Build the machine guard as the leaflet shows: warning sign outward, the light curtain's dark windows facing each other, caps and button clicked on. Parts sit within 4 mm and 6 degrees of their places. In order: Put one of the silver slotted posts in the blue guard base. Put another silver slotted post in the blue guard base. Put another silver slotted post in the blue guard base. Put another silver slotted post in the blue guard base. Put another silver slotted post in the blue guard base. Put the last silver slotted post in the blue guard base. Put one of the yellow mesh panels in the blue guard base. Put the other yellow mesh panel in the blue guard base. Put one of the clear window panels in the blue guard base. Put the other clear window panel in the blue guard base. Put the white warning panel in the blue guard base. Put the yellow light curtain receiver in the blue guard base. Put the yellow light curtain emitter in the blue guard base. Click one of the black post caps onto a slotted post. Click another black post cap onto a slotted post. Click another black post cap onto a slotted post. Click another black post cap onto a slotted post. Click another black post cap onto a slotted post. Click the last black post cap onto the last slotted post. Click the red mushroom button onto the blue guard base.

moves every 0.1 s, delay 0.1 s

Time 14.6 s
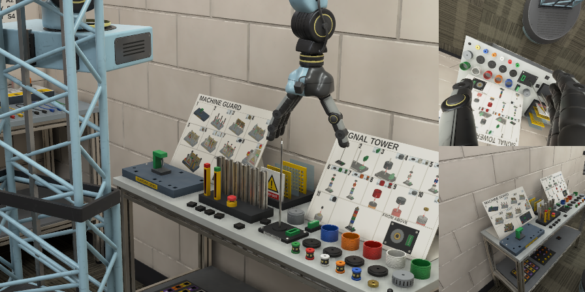C516 R557609673501600500412500548152t500408676i530590678m500590678r470590678e517433655

hold
Ri500503499r500503499
Ri500513494r500513494
Ri500520490r500520490
Ri500528482r500528482
Ri500522485r500522485
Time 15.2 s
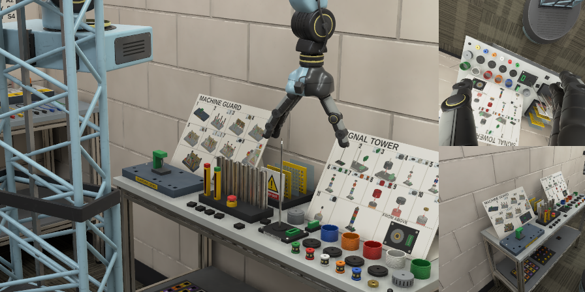C516 R557609673501600500412500548152t500408676i530605671m500590678r470605671e517433655

Ri500515489r500515489
Ri500507494r500507494
hold
hold
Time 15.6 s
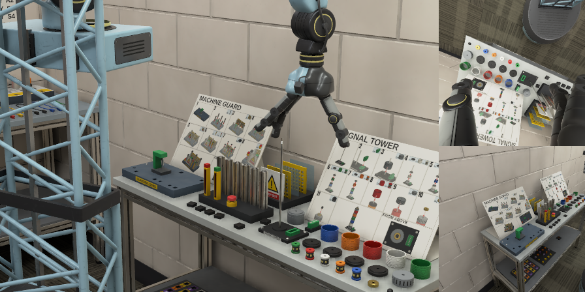C516 R557609673501600500412500548152t500407676i530623659m500590678r470623659e517433655

R499501502500501500500t500504500m500497500
R497502506500502500500t500507500m500493500
R494504512500504500500t500510500m500490500
R491506519500506500500t500511500m500490500
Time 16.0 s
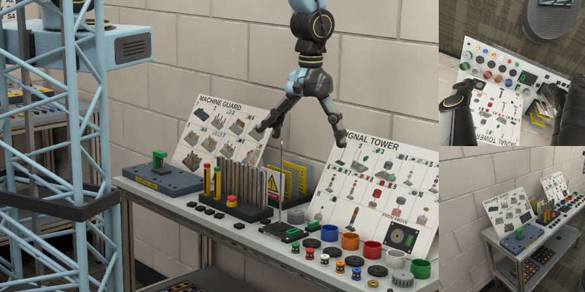C516 R556610675501600501413500549149t500413676i530620661m500585679r470620661e517433656

R487508527500509500500t500510499m500490499
R483510534500510501500t500508499m500490499
R481511539500512501500t500506499m500489499
R480511542500513500500t500506500m500489500
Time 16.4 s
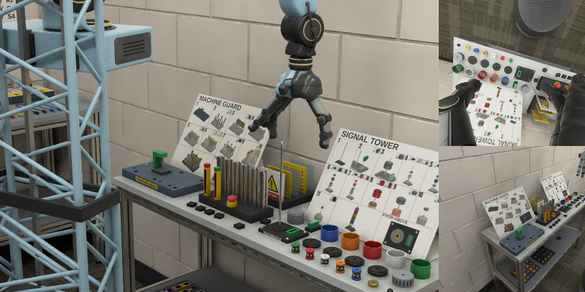C516 R550614687500600501420499560124t500424676i530620661m500571678r470620661e516435666

R480512542500514500500t500507500m500489500
R480512540500515500500t500508500m500489500
R483512536501516500500t500508500m500489500
R484511533501516501500t500509500m500489500
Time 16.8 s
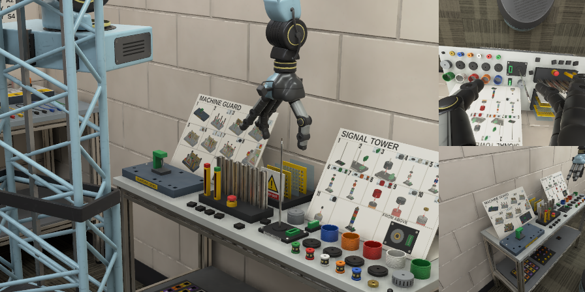C516 R542619704500600501435499576104t500431676i530620661m500558678r470620661e513439683

R485511530501515501500t500509500m500488500
R486511528501515500500t500509500m500488500
R488510526501514500500t500509500m500488500
R489508523501513500500t500509500m500488500
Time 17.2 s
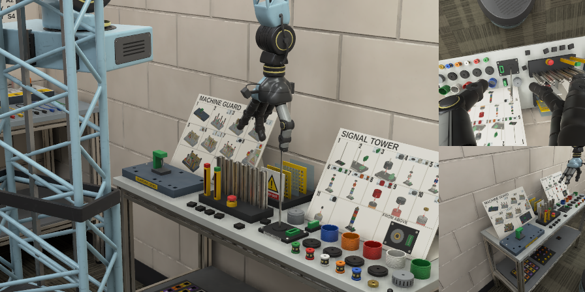C516 R536623717499600502455498589081t500440676i530620661m500545678r470620661e510443695

R490508521501513500500t500509500m500488500
R490507519501512500500t500509500m500488500
R491506517500511500500t500510500m500495500
R492506515500510500500t500512500m500496500
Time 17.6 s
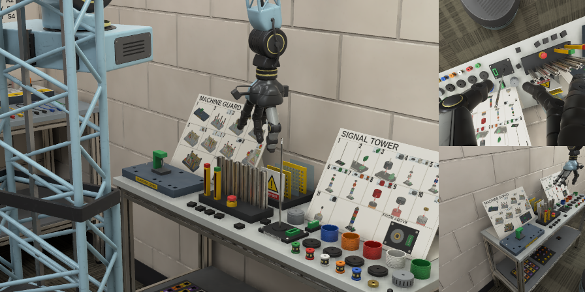C516 R532627725500600503472497596057t500450676i530620661m500531678r470620661e507446703

R493506514501510500500t500512500m500497500
R494505512501509500500t500512500
R495504512501508500500t500512500
R495504512500507500500t500503499i500504496m500494499r500504496
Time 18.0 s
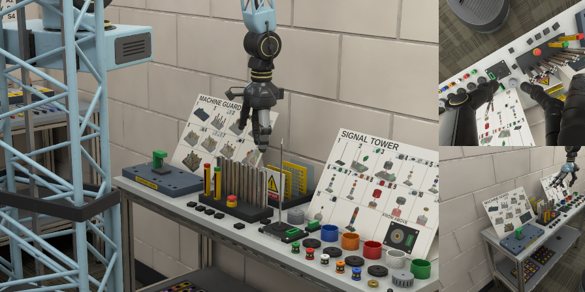C516 R529629731500600504486496599041t500463676i530620661m500527678r470620661e505448709

R494504512500508500500t500510497i500501499m500482495r500501499
R494504512501508500500t500502500i500505496m500501501r500505496
R494505512501508500500t500504500i500505496m500499500r500505496
R493506513501509500500t500501501m500510502
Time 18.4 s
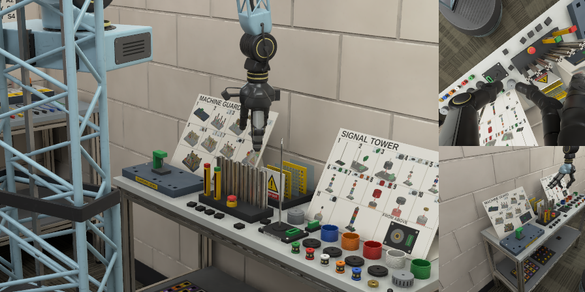C516 R527631736500600505497495600026t500470675i530620661m500520676r470620661e503450713

R492506515500510500500i500503497m500506501r500503497
R492506516500511500500m500505501
R491507519501512500500i500501499r500501499
R490508520501513500500
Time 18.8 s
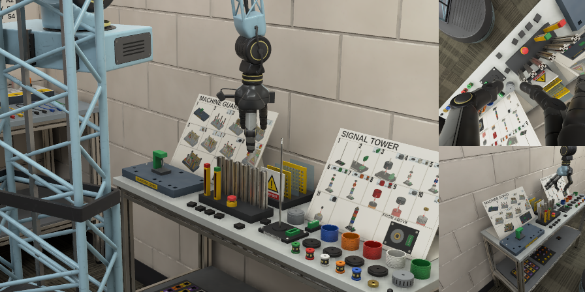C516 R524633742501600505513495599032t500471676i530624658m500527678r470624658e499453719

R489509522501514500500
R487509525501514499500e479510525
R486510528501515499500e475511528
R484510531500515499500e474513528
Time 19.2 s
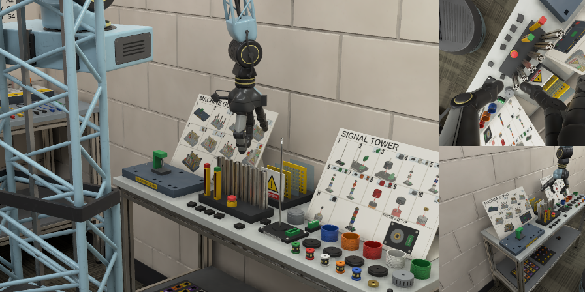C516 R518638754502600506536493593032t500471676i530625657m500527678r470625657e490458730

R484512533500516500500e473515528
R484512535501516499500e469516529
R482512538501515499500e463518531
R479512542501514499500
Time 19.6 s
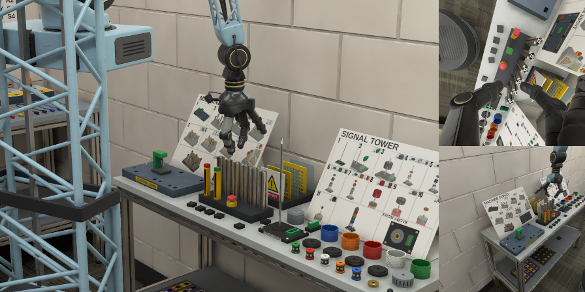C516 R512642766504600506554493584032t500471676i530625657m500527678r470625657e481463739

R479512542501513499500
R480511540501512499500
R483510535501511499500
R486508529501509499500
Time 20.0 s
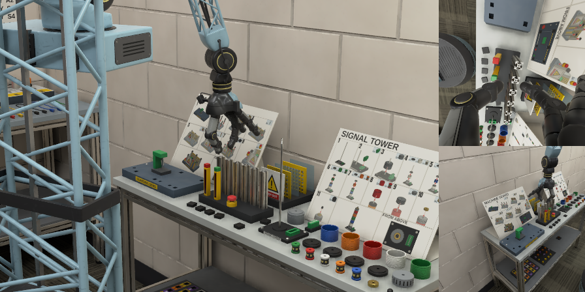C516 R504647784505600506569492572032t500471676i530625657m500527678r470625657e464471752

R490507521500506499500
R494504514500504499500
R497502507501503500500
R499500503501501500500
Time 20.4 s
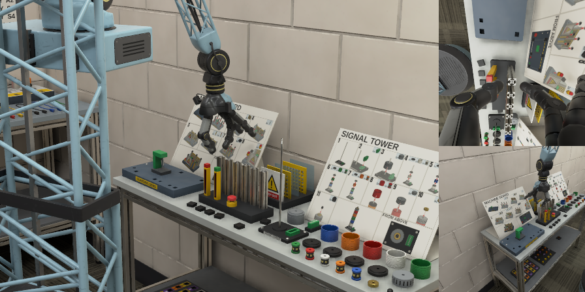C516 R500650792507600505576491565032t500471676i530625657m500527678r470625657e452478758

hold
hold
R502505498
R505511496
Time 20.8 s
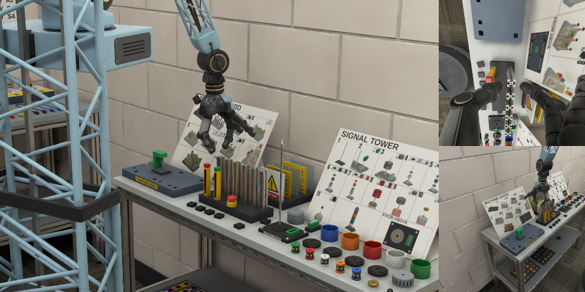C516 R500650792507600506575491565032t500471676i530625657m500527678r470625657e452478758

R505517496
R502520499t500501500m500498500
R499518500501501499500t500505500m500495500
R500513500t500508500m500492500
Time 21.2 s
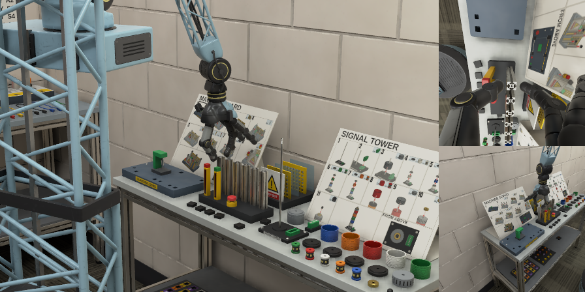C516 R501658791507600506576491565030t500472676i530625657m500525678r470625657e456485759

R500506499t500509500m500495500
Rt500504500m500495500
Rt500504500m500496500
R500500500t500507497i500497502m500486495r500497502
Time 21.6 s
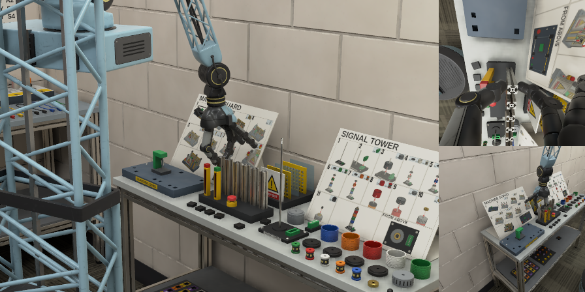C516 R501659791508600506576490564018t500479676i530625657m500520678r470625657e457486759

Rt500516493i500493506m500474488r500493506
Rt500520491i500493506m500469484r500493506
R500499500t500518492i500492506m500473487r500492506
R500494500t500518492i500492506m500472487r500492506e494497501
